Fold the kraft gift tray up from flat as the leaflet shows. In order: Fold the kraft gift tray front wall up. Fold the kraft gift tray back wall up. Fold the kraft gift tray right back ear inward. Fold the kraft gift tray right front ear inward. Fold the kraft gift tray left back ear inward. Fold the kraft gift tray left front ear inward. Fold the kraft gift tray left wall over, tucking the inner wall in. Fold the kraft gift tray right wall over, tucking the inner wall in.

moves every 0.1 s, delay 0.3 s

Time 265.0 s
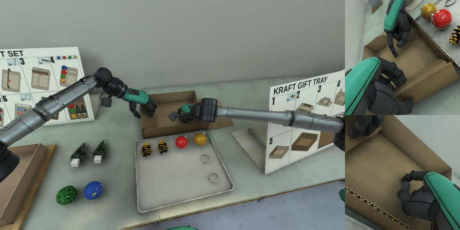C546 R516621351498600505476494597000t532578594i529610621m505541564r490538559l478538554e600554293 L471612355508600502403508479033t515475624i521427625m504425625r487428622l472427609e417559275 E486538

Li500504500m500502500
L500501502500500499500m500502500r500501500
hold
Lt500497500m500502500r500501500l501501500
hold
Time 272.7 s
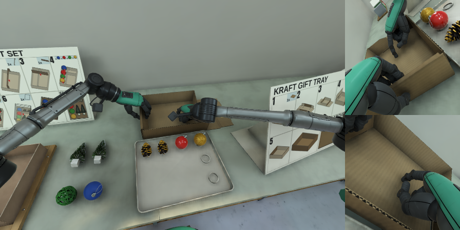C546 R516621351498600505475495597000t532578594i529610621m505541564r490538559l478538554e600554292 L468613354520598504404520480014t515462622i521433626m504432626r487433622l472435610e413564271 E486538

Ri497484505 L499501502500499501500t500495498i500504499m500502499r500501500l500501500
R503513498i497485505 L501501503499499502500t500501500i500499500m500499500r500499500l500499500
L502502504498499503500
L504502504498499505500r500499500l500499500
L505503503499500506500t499500500i499500500m500499500l500499500
Ri498485504 L504504503499500506500i500499500m500498500r500498500l500498500
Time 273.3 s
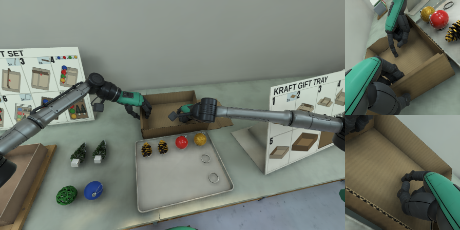C546 R516621351498600505475495597000t532578594i529610622m505541564r490538559l478538554e600554293 L468613354517598504404518479018t515464622i521431626m504431626r487431622l473434610e415563272 E486538

L504506502498500506500t499499499i500498500l500498500
L504506502498500506500t500498499
L504507502498500506500t500496498
L503507502499500506500i500501499
L503507502499500505500t500502501i500503499m500502499r500503500
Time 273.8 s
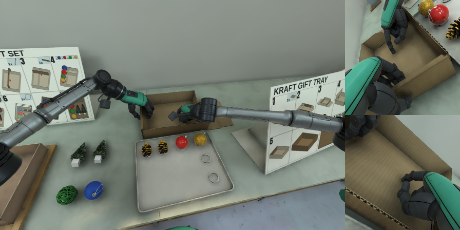C546 R516621351498600505475495597000t532578594i528610622m505541564r490538559l478538554e600554293 L470614355508600501403508479024t515468623i521429626m504428626r487429622l473432609e417561274 E486538

L504506502499500504500t501498500i500505499m500503499r500506500l500502500
Ri498485503 Lt502489498i500508499m500505499
Lt503478493i500510498m500505498r500503499
L501502501i500507498m500505498r500503499
Lt501485496i500505499m500503499r500502499l500501500
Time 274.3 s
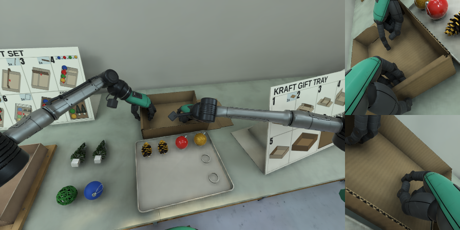C546 R516621351498600505475495597000t532578594i529610622m505541564r490538559l478538554e600554293 L471617355497600500402497479026t515472624i521431625m504430625r487432622l473432609e420559276 E486538

Ri498484504 Lt501490498i500503500m500502500r501501500
Lt501487497i500504500
Lt503475490i499511497m500505498r500503499
L501501501500500498500t505463482i499517494m500509497r500505498
Ri497483505 L500501501500500497500i499517494
L500501501500500496500t505463482i500518494m501510497l500501500
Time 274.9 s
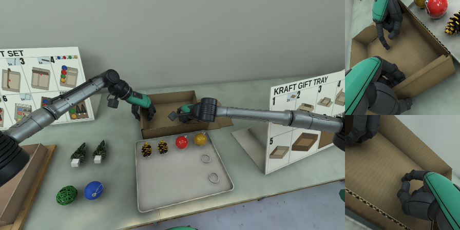C546 R516621351498600505476495597000t532578594i529610621m505541564r490538559l478538554e600554293 L470617355497600500402497479022t515469624i521433625m504432625r488433622l473434609e420559276 E486538

L500500501501500496500
Ri498485505 L500500501501500496500t505466483
L502500501500500496500m500509497
L503499501500500496500
Ri499486504 L503499501501500496500t504471485r500504499
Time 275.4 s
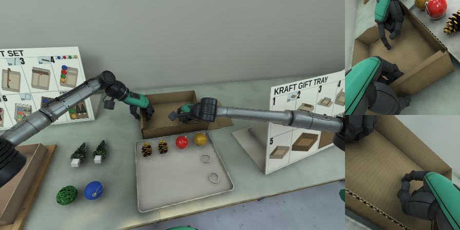C546 R516620351498600505476495597000t532578594i528609622m505541564r490538559l478538554e600554292 L469617355503600501402503479012t515463622i522436624m505435624r487435621l473435609e418561274 E486538

L503499501501500496500
L503498501501500496500
Ri499487503 L503498501t504470484i499517494m500509497r501503499l500503500
L504498501500501498500t504471485r501503499l500504500
Lr500502500
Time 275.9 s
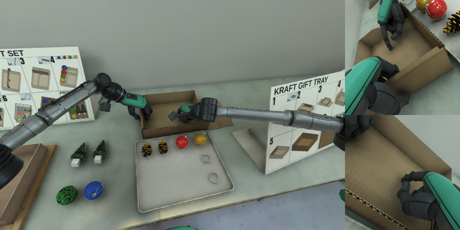C546 R516620351498600505476495597000t532578594i529609622m505541564r490538559l478538554e601554292 L468617354509600502403509478006t515459621i522439624m504438624r487437620l473435609e417563273 E486538

Li498516494l500503499
L504498502500500499500r500502500l500503499
Lr500503499
L504498502
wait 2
L504498502500500501500
L504498502499500503500
Ri498487504 L503499502499500505500e501492504
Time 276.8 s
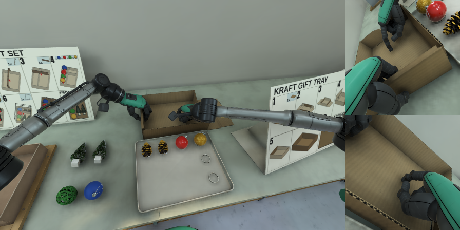C546 R516621351498600505476495597000t532578594i529610621m505541564r490538559l478538554e600554292 L468617354510599502403510479003t515458621i520440624m504439624r487439620l472438609e417563273 E486538

L503499502499500506500
L503500502499500506500
Ri499487504 L502500502499499506500
L502501502499499507500
L502502502498500507500i500515494m500508496l501501500
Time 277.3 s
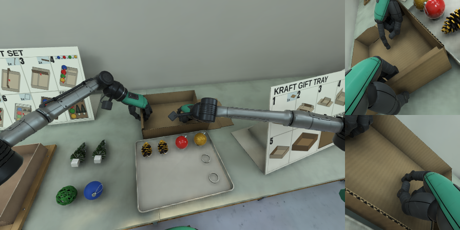C546 R516620351498600505476495597000t532578594i529610621m505541564r490538559l478538554e600554292 L468617354500600500402500479004t515458621i520440624m504439624r487439620l472439609e418560275 E486538

L503502502498500507500
L503503502498500507500
L502503502499500506500
L501503502499500505500
Li499514495m501507497l499501500
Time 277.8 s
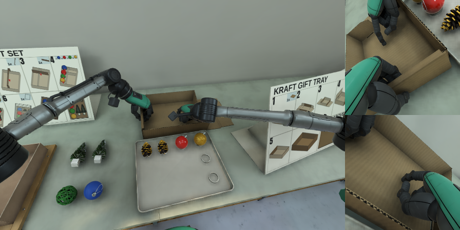C546 R516621351498600505476495597000t532578594i529610621m505541564r490538559l478538554e600554293 L468617354488599497403488479004t515459622i521441624m504440623r487439620l473440609e421557277 E486538

Ri498486504
hold
hold
L500501502
hold
hold
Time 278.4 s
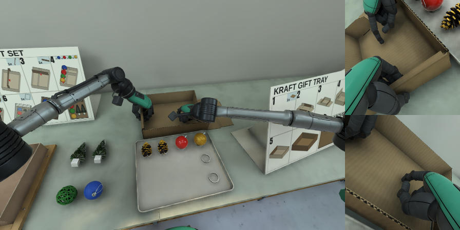C546 R516621351498600505476495597000t532578594i529610621m505541564r490538559l478538554e600554293 L468617354484599497404483479004t515459622i520440624m504440623r487439620l472441609e422556278 E486538

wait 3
Ri499486503
hold
hold
Ri498485504
Ri498486504 L501502502t503475487i500511496l500499500
Lt502481492i500508498m500505498r500501500
Ri498485505 L500501502t501488496i500504499m500503499
L501501502t500496499i500501500m500501500r500501500l500501500
Ri498484505 Lt500500499i499500500m501500500r500499500
Lt500500499i500499500m500499500l500499500
L500501502
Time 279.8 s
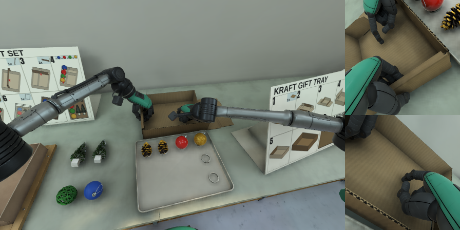C546 R516621351498600505476495597000t532578594i529610621m505541564r490538559l478538554e600554293 L468617354484599496404484479005t515460623i521440625m504440623r487439620l472440609e422556278 E486538

hold
Lr500501500
hold
Lt500497499
Li499501499m500500499
Ri498485504 Lr500501499
hold
Lt500505502i501497501m500499502r500498501l500496500
L500500501t500502501i501498501m500497502r500497501l500498500
Lt501495499i501502500m500499501r500498501l500497500
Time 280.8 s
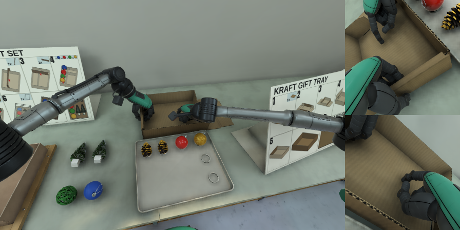C546 R516620351498600505476495597000t532578594i529610621m505541564r490538559l478538554e600553292 L468617354484599496404483479009t515462622i520438624m504438623r487439620l472439609e423556278 E486538

Ri499485504 L500500502t500504501i501501501m500501501
hold
Lt500507501l500499500
Ri498486504 Lt500501501i500502500l500501500
R503511498 Lt500495500i500507500m500505500r500504500l500505500
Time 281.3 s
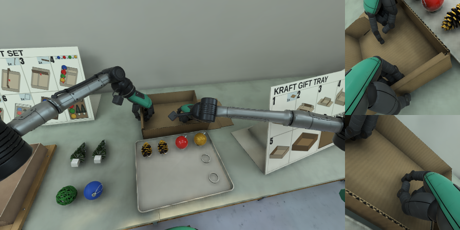C546 R516620351498600505476495597000t532578594i529610621m505541564r490538559l478538554e600553292 L468616354484599496404483479012t515465624i521437625m504437625r487437621l472435609e422556278 E486538

R503509498 Lt500495500
R502503498 Lt500494500i500501499m500501500r500504500l500505500
R502496498 Lt500495500r500504500l500505500
R501489499 Lt500499499i499504499m500502499r500505500l500506500
R499483501i498490502 Lt500495498i499509499m500504499r500501500l500505500
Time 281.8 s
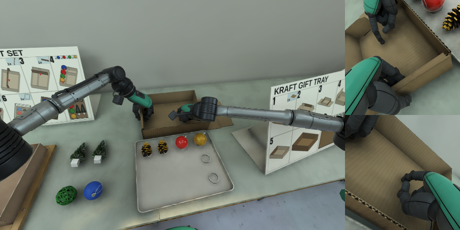C546 R516620351498600503476496597000t532578594i529609622m505541564r490538559l478538554e600553292 L469616354484599496404483479008t515464625i522441626m504440626r487440621l472440609e423555278 E486538

R498480503499501499500i500503499 Lt501489496i499510498m500505499r501502499
R498482502i501510498 Lt502484494m500504498r501502499
R499483503500502500500i502511497 Lr500501500
R500483504500504500500i501509497 L500500500i500508497
R500484504499506500500i501505498 L499500500t501485495
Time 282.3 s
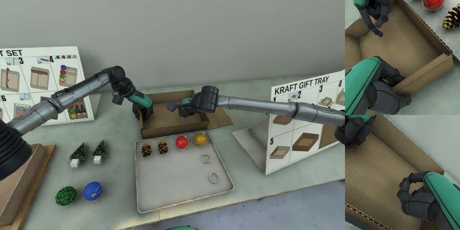C546 R516612351500600501477500597000t532578594i527601624m505541564r490538559l478538554e600550293 L468617354484599496404483479005t515464624i521444626m504443625r488443621l472446609e422555277 E486538

R500486504499507500500 L498500501r500502499
R501487504500508500500 L497500502
R501487504500510500500 L497499503
R502489504499510499500 L498499504
R503491504499509499500 L498500503
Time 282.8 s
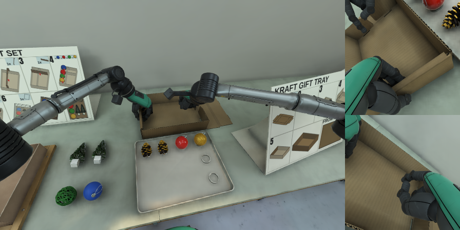C546 R516603353500600500488500599000t532578594i529609621m505541564r490538559l478538554e598548295 L468617355484599496404483479005t515464624i522444626m504443625r487444621l472446609e423555278 E486538

R502494503499507500500 L498501502
R501496502500505500500 L498501502
R501498501500503500500
hold
hold
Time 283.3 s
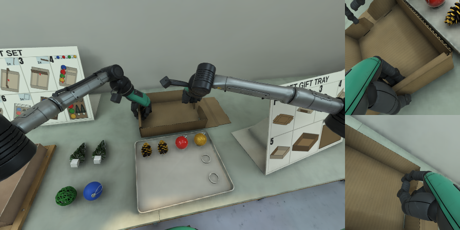C546 R517599355500600499503501600000t532578594i529609621m505541564r490538559l478538554e596547297 L466617356484599496404483479005t515464624i522444626m504443624r487444621l472446609e425555278 E486538

R500500500
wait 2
R501500499 L500499498
hold
R500499499
L500500500
Li499509497m500502500r500501500
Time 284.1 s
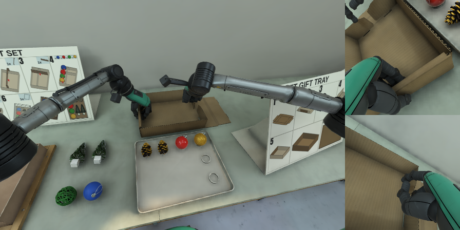C546 R517599355500600499504501600000t532578594i529609621m505541564r490538559l478538554e596547297 L466617356484599496404483479005t515464624i522444626m504443624r487444621l472446609e424555278 E486538

B500502500
B500510500
B500525500
R497499499500500499500 B500538499
B500545499
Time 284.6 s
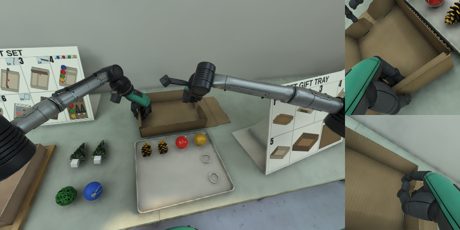C546 R517599355500600499504501600000t532578594i529609621m505541564r490538559l478538554e594547296 L466617356483599496404483479005t515463624i521443626m504443625r487443621l472446609e422555278 E486538

B500545500
B500537500
B500522500
R505501501
hold
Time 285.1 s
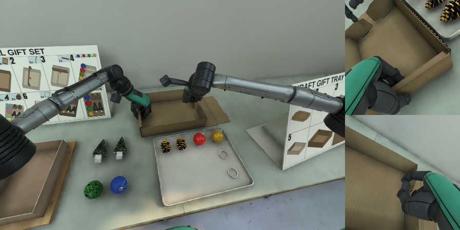C546 R513597356501600499505501600000t532578594i529609621m505541564r490538559l478538554e590546297 L462615357484599496403484480005t515463624i521443626m504443625r487444621l472446609e418554279 E486538

hold
hold
hold
hold
hold
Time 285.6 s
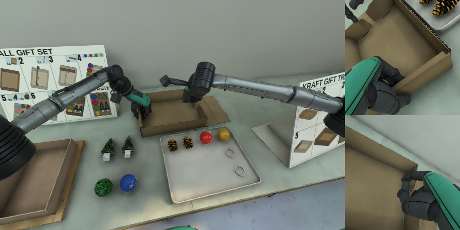C546 R518601358500600498505502600000t532578594i529609621m505541564r490538559l478538554e596550300 L467619360483599496404483479005t515463624i521443626m504443625r487444621l472446609e424557282 E486538

hold
R501502501500501500500 Lt501481493i499512495m500504498r501502499l500501500
R501505502500503500500 Lt502470486i498518492m500507497r501504499
R502510506500505500500 Lt504462479i498523489m501509496r501505498l501502499
R505513509499508500500 Ll501503499
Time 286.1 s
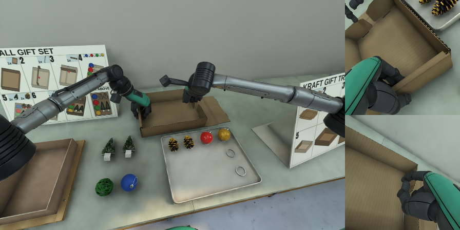C546 R519601359500600499505501600000t532578594i529609621m505541564r490538559l478538554e596550300 L468619360484599496404483479005t515463624i521443626m504443625r487444621l472446609e425557282 E486538

R507513510499510501500 Ll501502499
R509512511499511501500
R510509511499512500500 Li498523489
R512506511499513500500
R514504511499513500500
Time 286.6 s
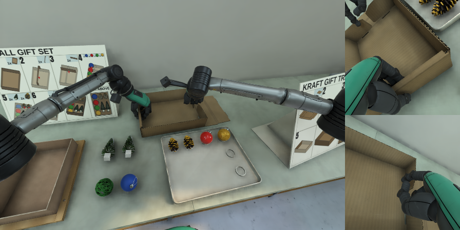C546 R521607363499600497518503598000t532578594i529609621m505541564r490538559l478538554e594552301 L468619360484599496404483479004t515462624i521444626m505444625r488445621l472448609e425557282 E486538

R515502510499513500500
R515501508499513500500
R513499508500513500500
R510492507500513500500
R506486506500513501500
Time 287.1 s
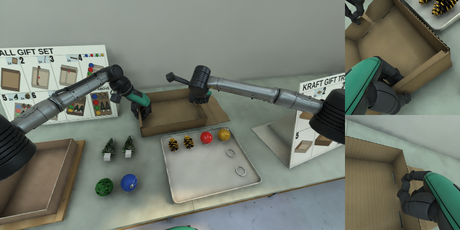C546 R528610369498600495542505591000t532578594i529609621m505541564r490538559l478538554e592553302 L468619360484599496404483479004t515462624i521444626m505444625r488445621l472447609e425557282 E486538

R504483506499512501500
R505484506499512500500 Lt503471486i499518492m500506497r500503499l500501500
R508489505499512500500 Lt501490497i499506498m500502499r500501500l500501500
R512495504500512500500 L500499499t499500500i499500500m500499500r500499500l500499500
R516499505500511500500 L500498499t498501500i498499500m500498500r500498500l500498500
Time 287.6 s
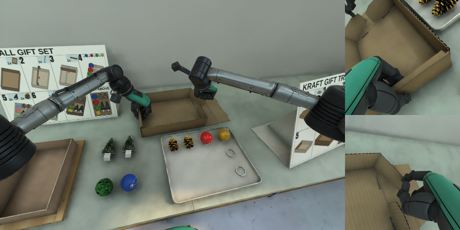C546 R532605372496600495560507580000t532578594i529609621m505541564r490538559l478538554e589552304 L468619360484599496404483479004t515462624i521444626m505444625r488445621l472447609e425557282 E486538

R520500506500511500500 L499497500t499499499i499500500m500500499r500499500l500499500
R523500506500511500500 L499497500500499499500t500499499i499500499m500499500r500499500l500499500
R524500506500510500500 L500498499t500501499i499497499m500497500r500497500l500497500
R524500506500510500500 L500498499t500508500i500491499m500491501r500491500l499488500
R523500506500511500500 L500498499501500500500t500505500i500494500m500496501r500496500l500493500
